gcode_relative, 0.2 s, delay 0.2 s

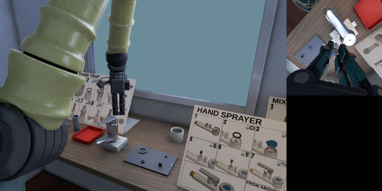R 564 -251 198, 0 0 -100, 96 29 0, 15. Base. Camera -213 -502 556, 93 17 -34, 18 -98 1

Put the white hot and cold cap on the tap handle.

G91 G1 X9.8 Y17.2 Z-9.2 A-0.1 B-0.4 C-6.8 S9.2
